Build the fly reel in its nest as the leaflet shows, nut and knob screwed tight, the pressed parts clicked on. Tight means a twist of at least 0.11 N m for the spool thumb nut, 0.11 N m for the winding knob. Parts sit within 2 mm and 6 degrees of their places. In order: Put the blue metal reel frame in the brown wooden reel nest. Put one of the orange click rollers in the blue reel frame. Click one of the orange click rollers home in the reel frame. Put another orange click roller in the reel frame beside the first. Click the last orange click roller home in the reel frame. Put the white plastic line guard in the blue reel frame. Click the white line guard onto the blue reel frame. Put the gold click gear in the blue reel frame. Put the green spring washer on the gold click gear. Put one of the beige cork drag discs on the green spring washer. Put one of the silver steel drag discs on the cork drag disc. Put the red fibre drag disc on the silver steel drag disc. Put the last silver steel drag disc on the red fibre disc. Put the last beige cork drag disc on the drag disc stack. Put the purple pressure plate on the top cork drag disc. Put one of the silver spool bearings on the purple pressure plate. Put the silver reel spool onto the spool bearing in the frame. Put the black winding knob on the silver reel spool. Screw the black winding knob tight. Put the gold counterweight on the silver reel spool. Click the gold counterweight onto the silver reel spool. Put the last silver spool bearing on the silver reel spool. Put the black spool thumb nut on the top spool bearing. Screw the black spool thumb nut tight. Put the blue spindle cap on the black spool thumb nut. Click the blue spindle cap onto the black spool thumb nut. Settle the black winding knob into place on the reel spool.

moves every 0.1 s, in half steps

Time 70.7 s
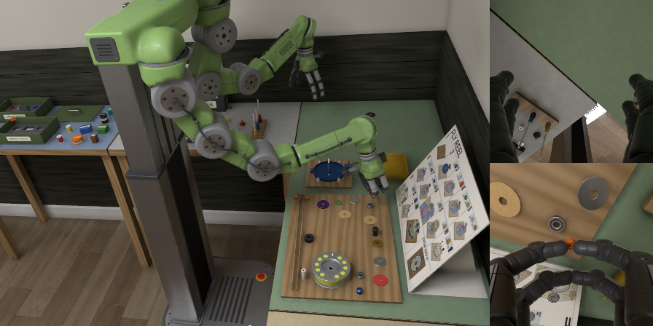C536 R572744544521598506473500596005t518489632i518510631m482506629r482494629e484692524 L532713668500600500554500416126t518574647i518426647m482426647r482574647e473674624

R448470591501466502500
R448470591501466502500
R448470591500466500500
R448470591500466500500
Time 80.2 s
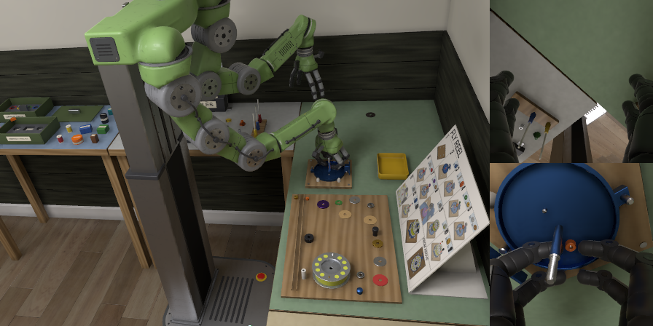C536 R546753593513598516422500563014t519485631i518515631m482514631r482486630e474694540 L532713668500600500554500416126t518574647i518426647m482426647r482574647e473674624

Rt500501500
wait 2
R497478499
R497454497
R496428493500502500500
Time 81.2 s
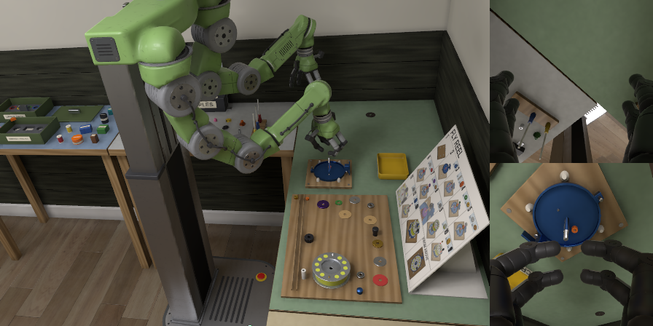C536 R543732586516598514432500574020t518482631i518518631m482518631r482482631e472694538 L532713668500600500554500416126t518574647i518426647m482426647r482574647e473674624

R465506438499536503500
R463526434498538501500
R465530434498540501500
R465530434500540500500
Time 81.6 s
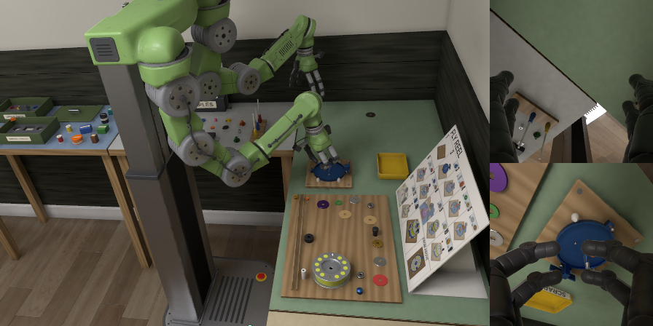C536 R536737572519598509455500590021t518482631i518518631m482518631r482481630e462700530 L532713668500600500554500416126t518574647i518426647m482426647r482574647e474674624

R466528435500538500500
R464528436498538501500
R464528436498538501500
R465526440498536501500
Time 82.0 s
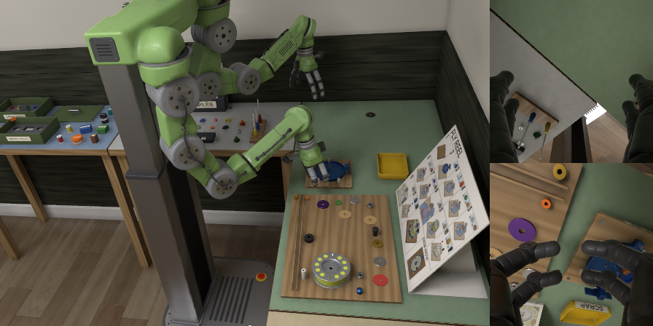C536 R530742561520598505478500598021t518482631i518518631m482518631r482481630e452704523 L532713668500600500554500416126t518574647i518426647m482426647r482574647e474674624

R468524443500532500500
R474520454500526500500
R480516466500520500500
R490508482498512501500
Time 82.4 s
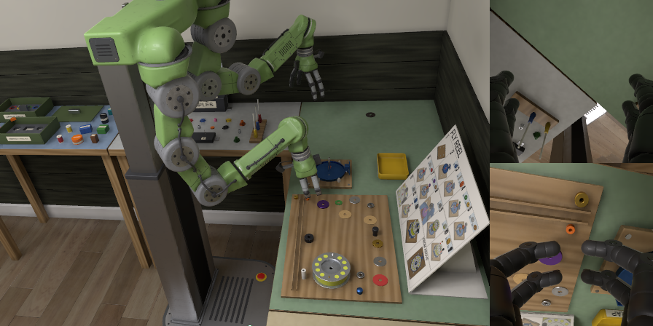C536 R524747550521598500499500600021t518482631i518518631m482518631r482481630e444706518 L532713668500600500554500416126t518574647i518426647m482426647r482574647e474674624

hold
hold
hold
R498510501
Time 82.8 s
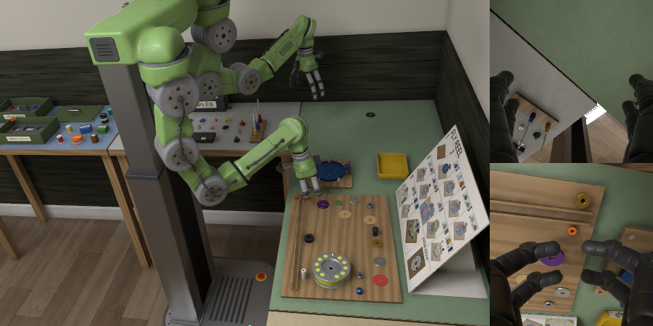C536 R524747550521598499500501600021t518482631i518518631m482518631r482481630e444706518 L533713668500600500554500416126t518574647i518426647m482426647r482574647e474674624

R499522503502500499500
R499528503
R498528501
R499522498
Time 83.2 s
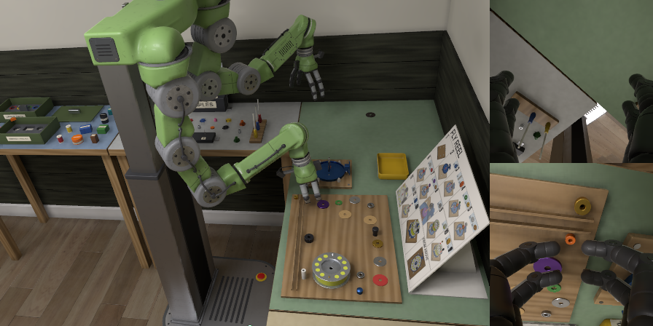C536 R524752551520598500500500600021t518482631i518518631m482518631r482481630e444707518 L532713668500600500554500416126t518574647i518426647m482426647r482574647e474674624

R497516499
hold
hold
hold
Rt500507500i500494500m500495500r500505500
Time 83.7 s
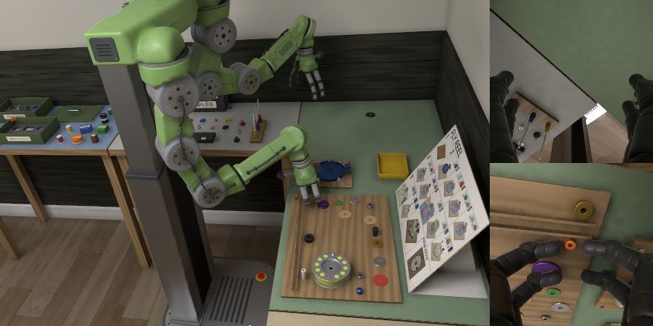C536 R524755551521598500500500600021t518482631i518518631m482518631r482481630e443707517 L532713668500600500554500416126t518574647i518426647m482426647r482574647e474674624

hold
Rm500495500r500505500
Rt500503500i500494500m500495500r500505500
Rt500502500i500494500m500495500r500505500
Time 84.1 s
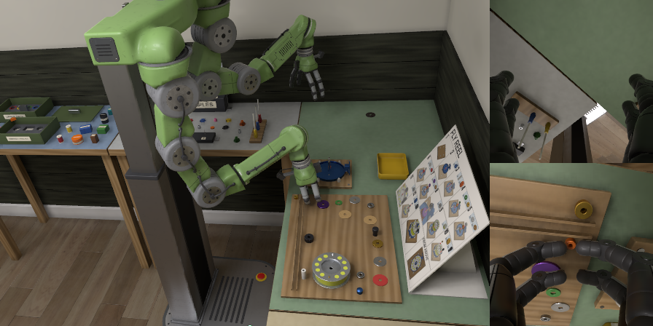C536 R524755551521598500500500600007t519489631i518512631m482512631r482487631e443707517 L532713668500600500554500416126t518574647i518426647m482426647r482574647e474674624

Rt500503500i500494500m500495500r500505500
Rt500498500i500499499m500495500r500505500
Rm500495500r500505500
Rt500502498i500496498m500498499r500501499
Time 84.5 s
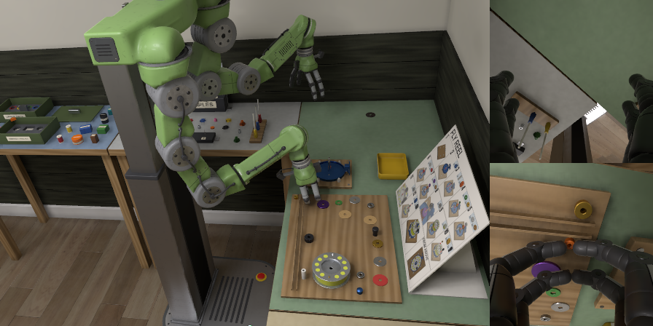C536 R524754551521598500500500600006t519488631i518510631m482507631r482493631e443707518 L532713668500600500554500416126t518574647i518426647m482426647r482574647e474674624

Rt500505498i500493497m500496497r500504497
Rt500506498i500492497m500495496
Rt500506497i500491495m500495496r500505497
Ri500490495m500494497r500506497
Rt500507496i500489494m500494497
Ri500489493m500493496r500507496
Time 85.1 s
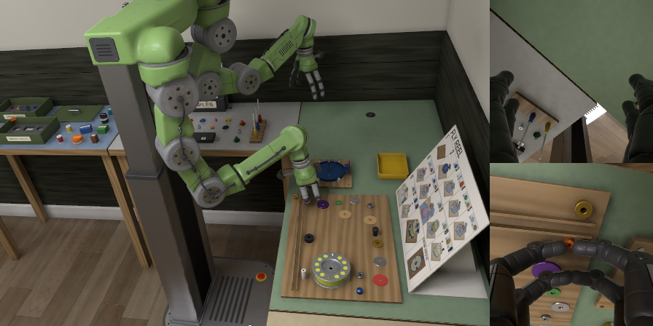C536 R524754551521598500500500600005t519488631i518509631m482506630r482494629e443707518 L532713668500600500554500416126t518574647i518426647m482426647r482574647e474674624

R499496498t500508495i500488493m500492495
R499488498i500487492r500508495
R501476502499504498500
R502468506500510500500
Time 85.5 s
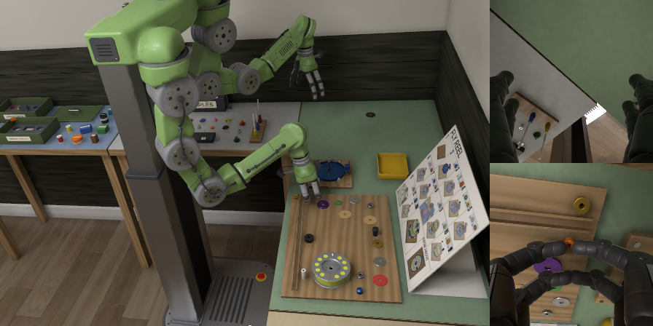C536 R525751551521598500502500600005t519488631i518509631m482505630r482494629e444707518 L533713668500600500554500416126t518574647i518426647m482426647r482574647e474674624

R509470514500518500500
R515476520500528500500
R518480523500536500500
R521482525500540500500
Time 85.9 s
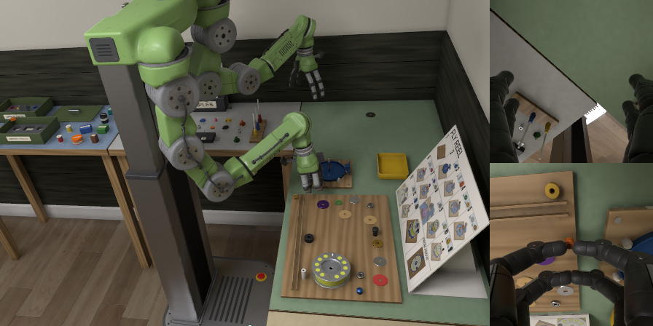C536 R528747555520598495523500597005t519488631i518509631m482505630r482494629e449705521 L533713668500600500554500416126t518574647i518426647m482426647r482574647e474674624

R521484527500540500500
R520486527500538500500
R519486525500538500500
R519486525500538500500
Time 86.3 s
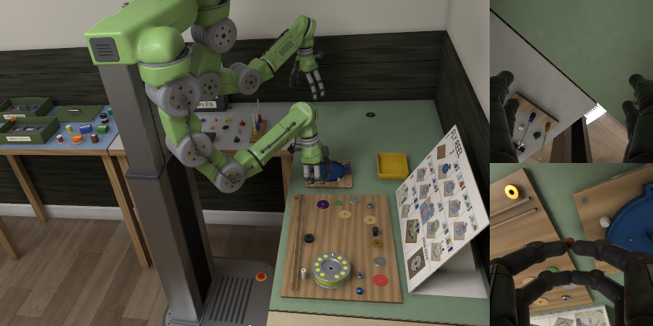C536 R533744561518598489550500587005t519488631i518509631m482505630r482494629e457703527 L532713668500600500554500416126t518574647i518426647m482426647r482574647e474674624

R520484527502538499500
R520484527502538499500
R520486527500538500500
R519486525500540500500
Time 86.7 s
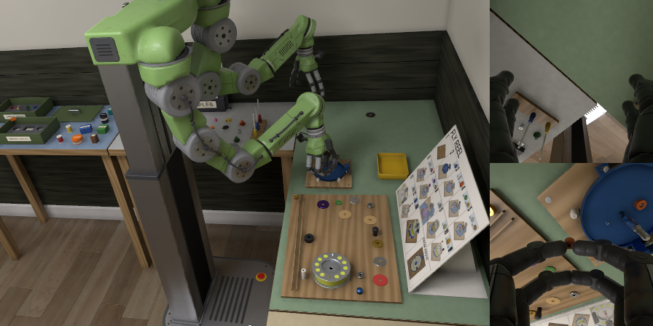C536 R537741567514598485572500569005t519488631i518509631m482505630r482494629e465699534 L532713668500600500554500416126t518574647i518426647m482426647r482574647e473674624

R519486525500540500500
R519486525502538499500
R519498525499536498500
R518520523499536498500
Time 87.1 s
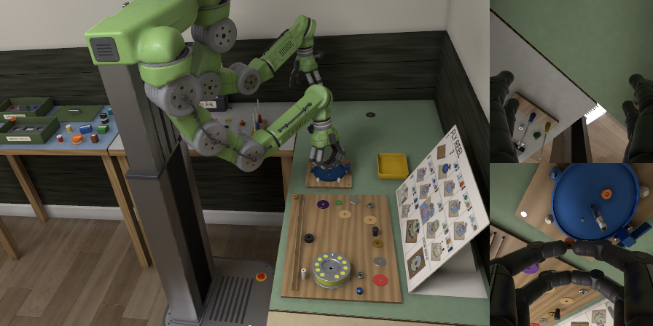C536 R541740573509598481589500546005t519488631i518509631m482505630r482494629e473694540 L532713668500600500554500416126t518574647i518426647m482426647r482574647e473674624

R515536518502528499500
R507544508502516499500
R501536502
R497518499
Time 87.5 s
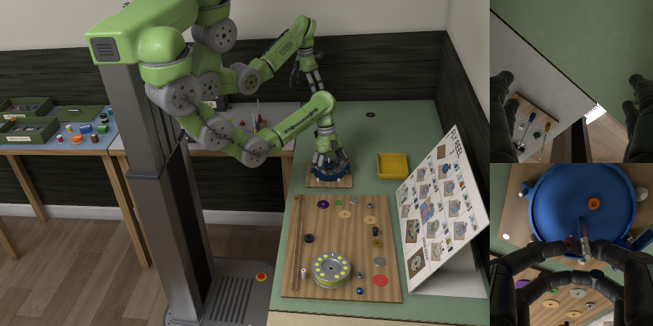C536 R543748575507598480593501537005t519488631i518509631m482505630r482494629e476693542 L533713668500600500554500416126t518574647i518426647m482426647r482574647e473674624

hold
hold
R497500499
hold
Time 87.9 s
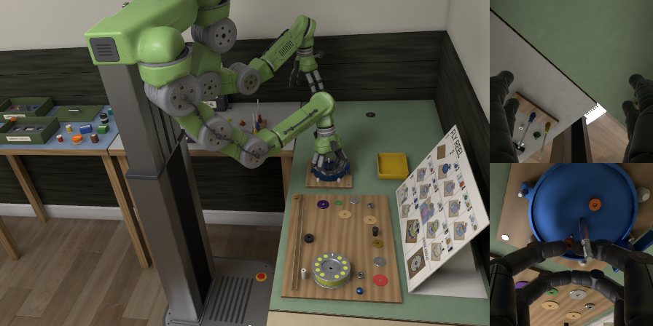C536 R543749574508598481593500537005t519488631i518509631m482505630r482494629e475693542 L532713668500600500554500416126t518574647i518426647m482426647r482574647e473674624

R499504498
R503510497
R503514497
R501514497
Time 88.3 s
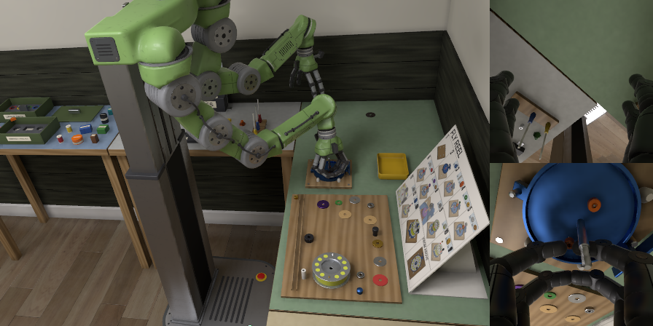C536 R544751574508598481593500537005t519488631i518509631m482505630r482494629e476693542 L532713668500600500554500416126t518574647i518426647m482426647r482574647e473674624

R500510500
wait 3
Rt500504498i500493497m500496498r500504498
Rt500499500i500499500m500499500r500501500
Ri500501500m500501500r500499500
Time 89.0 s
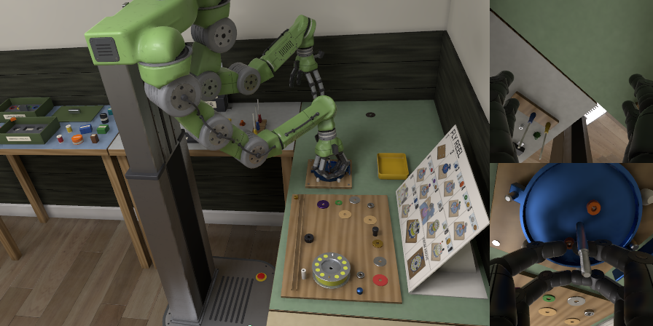C536 R544752574508598481593500537005t519488631i518509631m482506630r482493630e476693542 L532713668500600500554500416126t518574647i518426647m482426647r482574647e473674624

Rt500498500i500502500m500502500r500498500
R497500497t500497500i500503500m500502499r500498499
Rt500497500i500504500m500503500r500497500
Ri500505499m500507500r500494500
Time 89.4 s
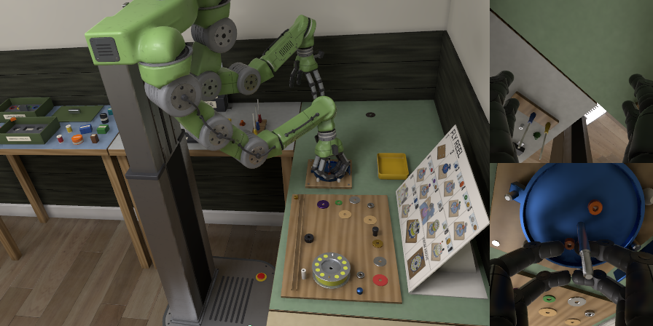C536 R544752574508598481593500537011t519485631i518512631m482508630r482491629e476693542 L533713668500600500554500416126t518574647i518426647m482426647r482574647e473674624

Rr500495501
Ri500502500r500496501
Rt500501500m500502501
R497496499
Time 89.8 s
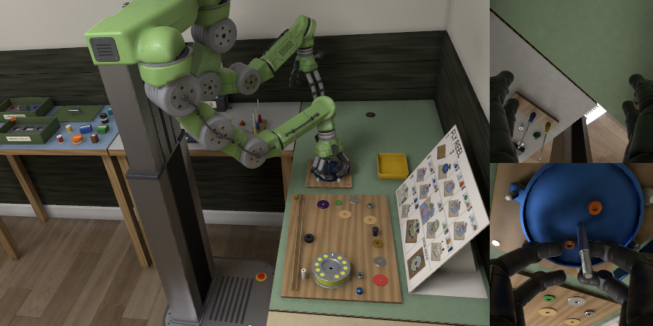C536 R544752574508598481593500537015t519485631i518515631m482514630r482486630e476693542 L532713668500600500554500416126t518574647i518426647m482426647r482574647e473674624

R496490499
R496488499t500506499i500495499m500495500r500505500
Ri500495500
Rt500505500i500495500m500495500r500505500
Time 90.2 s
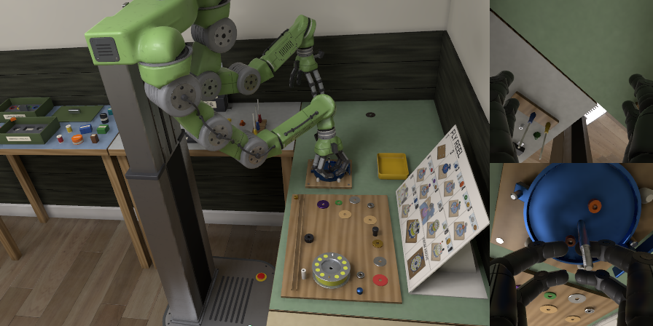C536 R544751574508598481593500537005t519490630i518511631m482511631r482490631e475693542 L532713668500600500554500416126t518574647i518426647m482426647r482574647e473674624

Rt500503500i500495500m500495500r500505500
Rt500503500i500495500m500495500r500505500
Rt500504500i500495500m500495500r500505500
R497504499t500500499i500499499m500499499r500501499
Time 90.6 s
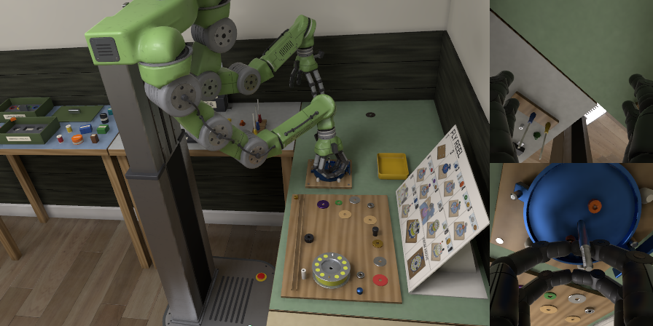C536 R544751574508598481593500537000t519494631i518507631m482507632r482493631e475693542 L533713668500600500554500416126t518574647i518426647m482426647r482574647e473674624

R497516497t500504498i500493496m500493496r500507496
R496528495t500502498i500496497m500495497r500505497
R495536491t500507497i500489494m500488493r500512493
R492538490t500511494i500483490m500481487r500518487
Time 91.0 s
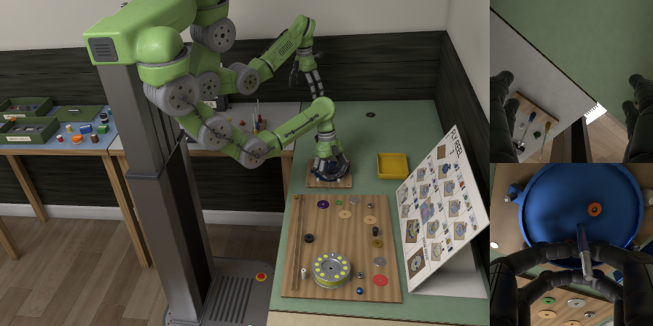C536 R544753575509598482593498537000t518495626i518506627m482506630r482494630e476693542 L532713668500600500554500416126t518574647i518426647m482426647r482574647e473674624

Rt500513494i500479488m500478484r500521484
R492534490i500480489
hold
hold
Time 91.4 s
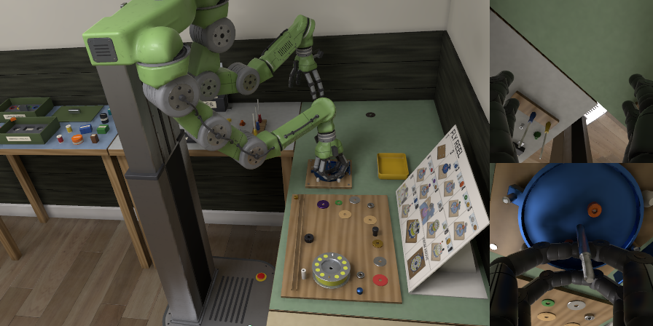C536 R544753575509598483593498537000t518495626i518506627m482505630r482495630e476694541 L532713668500600500554500416126t518574647i518426647m482426647r482574647e474674624

R493522492t500510497i500482492m500482487r500518488
R494510494t500508498i500484494m500484489r500516490
R494498496t500507499i500486495m500486491r500514491
R495490497i500487494m500487491
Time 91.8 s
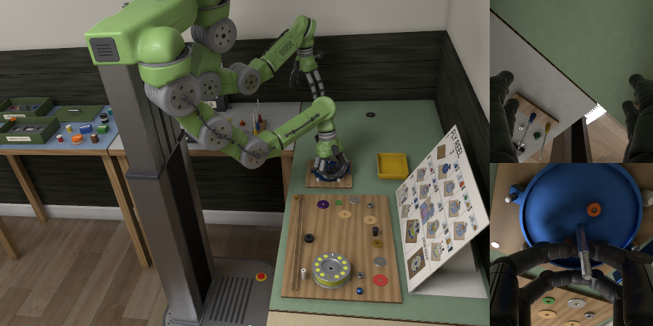C536 R544753575508598482593500537000t518495628i518505628m482505630r482495630e476694542 L533714668500600500554500416126t518574647i518426647m482426647r482574647e474674624

R495490497t500503499i500492496m500492494r500508494
Rt500496500i500502499m500502498r500498498
Rt500491502i500508501m500509500r500491501
Rt500492502i500509501m500509501r500491501
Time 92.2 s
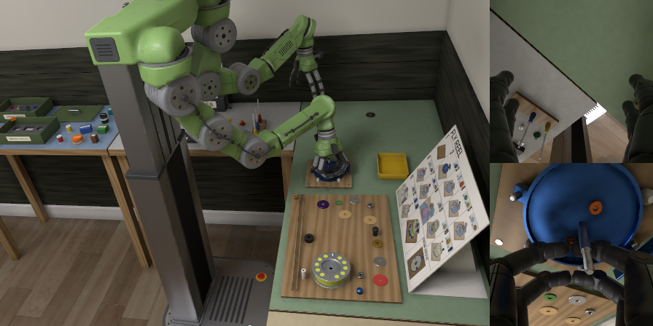C536 R543751574508598481593500537005t518489630i518510630m482510629r482490630e475693542 L532713668500600500554500416126t518574647i518426647m482426647r482574647e473674624

hold
Rt500498500
hold
hold
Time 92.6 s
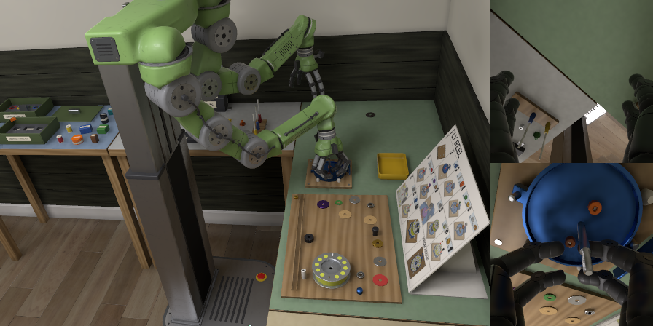C536 R544752574508598481593500537013t518486631i518515631m482515630r482485630e475693542 L533713668500600500554500416126t518574647i518426647m482426647r482574647e473674624

R497504499
R497508499t500504500i500497500m500497500r500502500
Rt500506500i500495500m500495500r500505500
Ri500495500m500495500
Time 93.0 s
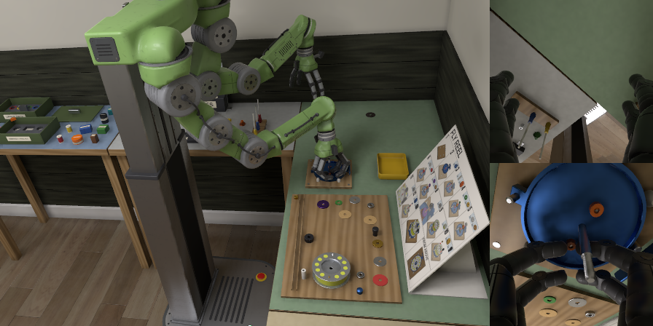C536 R544753574508598481593500537008t518489631i518512631m482512631r482487630e475693542 L532713668500600500554500416126t518574647i518426647m482426647r482574647e473674624

Rt500499500i500495500m500495500r500505500
Ri500500499m500495500r500505500
Ri500500499m500495500r500505500
Ri500499499m500498500r500502500
Rt500503499i500495498m500497498r500503498
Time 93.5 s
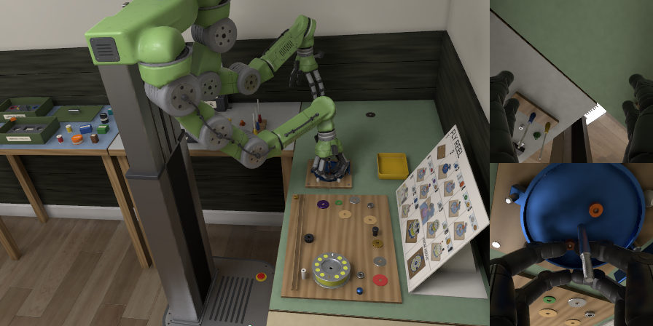C536 R544753575508598481593500537006t518488631i518510630m482507631r482493631e475693542 L533713668500600500554500416126t518574647i518426647m482426647r482574647e473674624

Rt500504498i500494497m500496496r500504497
R497494499t500504498i500493498m500495497
R497490499t500504498i500493497
Ri500492496m500495497r500505497
Rt500506497i500491495m500494497r500506497
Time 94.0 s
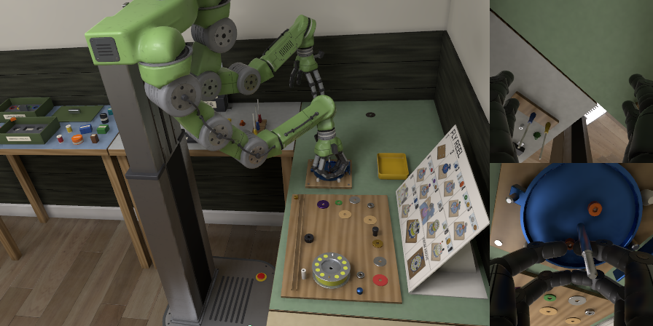C536 R544752575508598481593500537005t518489631i518510631m482506630r482493630e475693542 L533713668500600500554500416126t518574647i518426647m482426647r482574647e473674624

Ri500490494m500493496r500507496
hold
Rt500507496i500488493m500492495r500508495
hold
R499496498t500508495i500487492m500491494r500509495
hold
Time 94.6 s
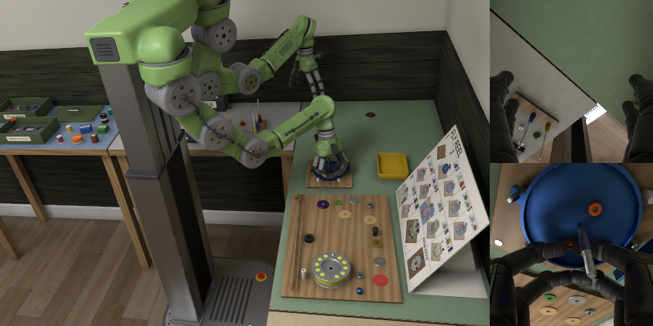C536 R544752575508598481593500537005t518489631i518510631m482505630r482494629e476693542 L532713668500600500554500416126t518574647i518426647m482426647r482574647e473674624

hold
hold
R499502496
R499506496t500506497i500490494m500493496r500507496
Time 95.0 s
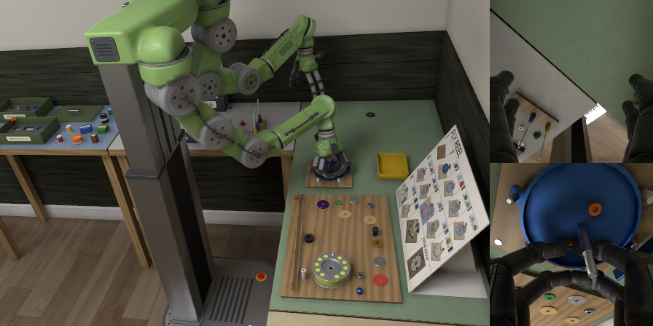C536 R544752575508598481593500537005t518489631i518510631m482506630r482494629e476693542 L532713668500600500554500416126t518574647i518426647m482426647r482574647e473674624

R499506496t500502499i500496498m500497499r500503499
Rt500499500i500501500m500501500r500499500
Rt500499500i500502500
Rt500498500i500503500m500502500r500498500
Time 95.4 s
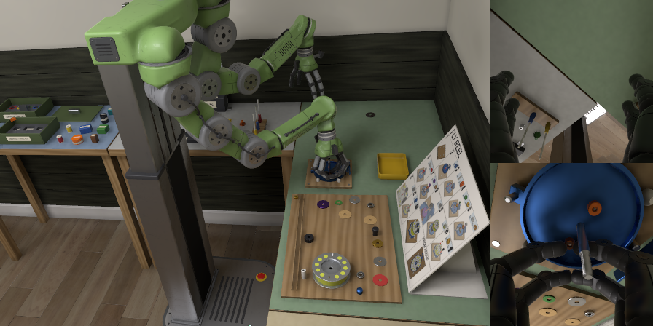C536 R544752574508598481593500537006t518488631i518510631m482507630r482493630e476693542 L532713668500600500554500416126t518574647i518426647m482426647r482574647e473674624

Rt500497500i500503500m500502500r500498500
Rt500495500i500505500m500506500r500494500
Rt500498500i500503500m500506500
Rm500505500r500495500
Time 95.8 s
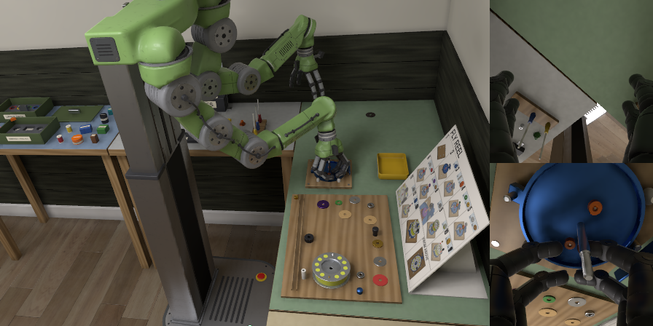C536 R544753574508598481593500537015t518484631i518515631m482512630r482488630e476693542 L533713668500600500554500416126t518574647i518426647m482426647r482574647e473674624

hold
Ri500500499m500502500
R497498499
Rt500501500r500500501
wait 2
R494486487502496499500
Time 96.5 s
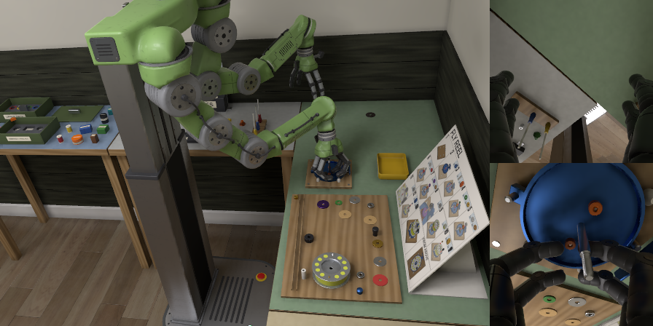C536 R544753574508598481593500537013t518485631i518515630m482515630r482485631e476693542 L532713668500600500554500416126t518574647i518426647m482426647r482574647e473674624

R486476471502490499500t500497499i500503500m500503500r500497499
R475478439503480501500t500496499i500504500m500504500r500496499
R467486412503470503500t500496500i500504500r500496500
R459492396505464503500
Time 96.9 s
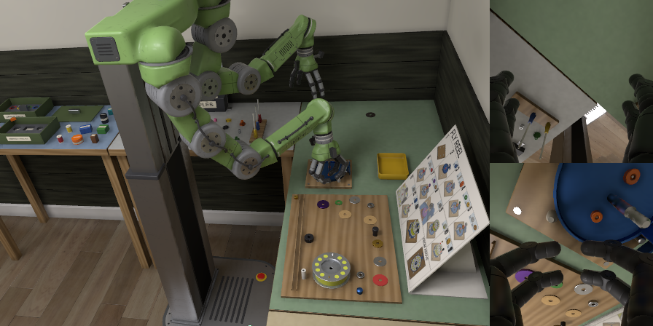C536 R541749566509598484589499547019t518482630i518517630m482518630r482483630e468699534 L533713668500600500554500416126t518574647i518426647m482426647r482574647e473674624

R457496390503462503500
R457498390502460506500
R457498390502460506500
R457498390502460506500
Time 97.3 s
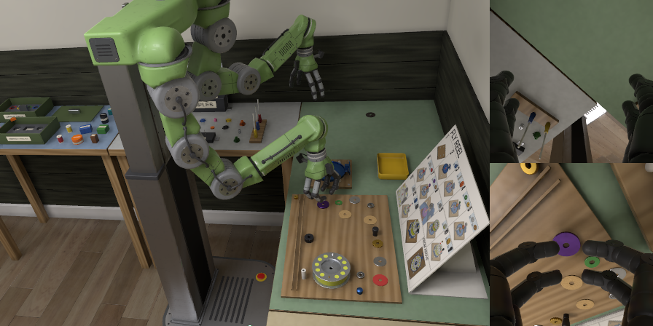C536 R531748541511599491570499572022t518481631i518519630m482519630r482481631e454705521 L532713668500600500554500416126t518574647i518426647m482426647r482574647e474674624

R459498389502460506500
R459498389502460506500
R457498390502462506500
R457498390502462506500
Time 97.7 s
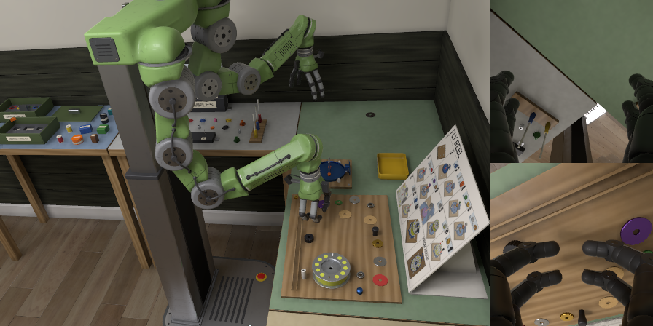C536 R523747519509600497547499588023t518481631i518519630m482519630r482481631e443706515 L532713668500600500554500416126t518574647i518426647m482426647r482574647e474674624

R459496389500460506500e472502492
R457498390500460506500e482500496
R459498389498460507500e492498496
R459498389498460507500
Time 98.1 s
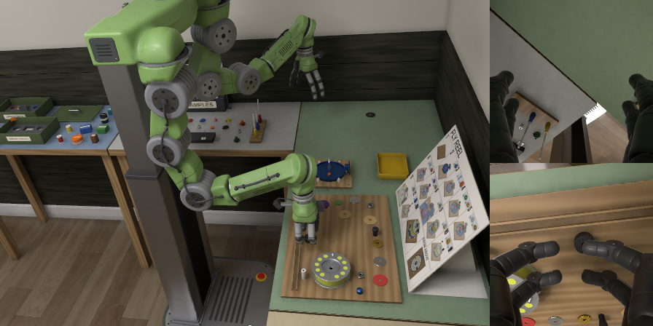C536 R515746496506600500520499598023t518481631i518519630m482519630r482481631e439706513 L532713668500600500554500416126t518574647i518426647m482426647r482574647e474674624

R458498394498462507500
R460498399497464505500
R463498409497468505500
R470498422497472505500
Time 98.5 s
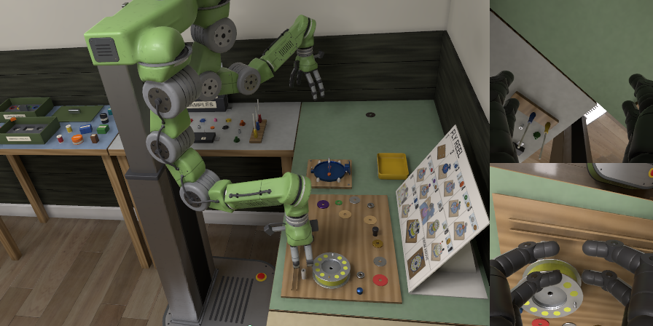C536 R508746477503600501496499600023t518481631i518519630m482519630r482481631e441704511 L532713668500600500554500416126t518574647i518426647m482426647r482574647e474674624

R474498435497476505500
R485498461
R493498485
hold
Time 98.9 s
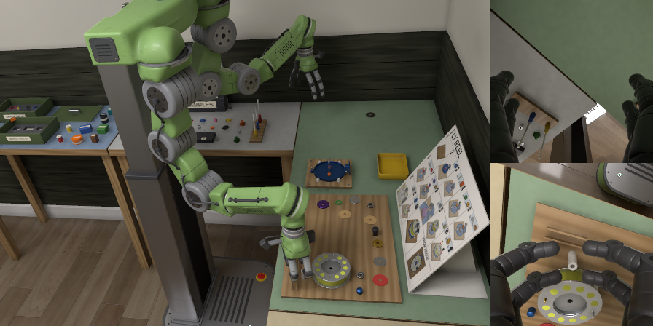C536 R504746466500600501483499599023t518481631i518519630m482519630r482481631e443703509 L532713668500600500554500416126t518574647i518426647m482426647r482574647e474674624

hold
R498500501
R498500501500498500500
R498510501
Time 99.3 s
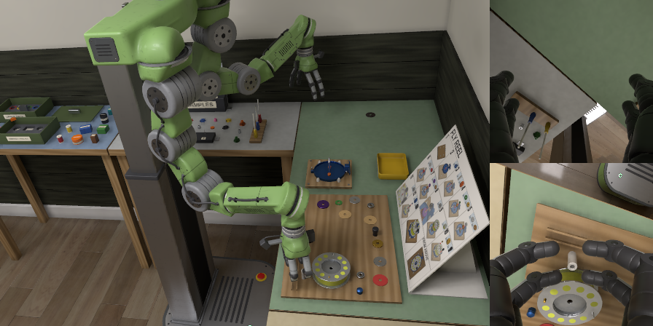C536 R504746466500600500483500599023t518481631i518519630m482519630r482481631e443703509 L532713668500600500554500416126t518574647i518426647m482426647r482574647e474674624

R499526503
R499534503498500501500
R498530501
R498520501
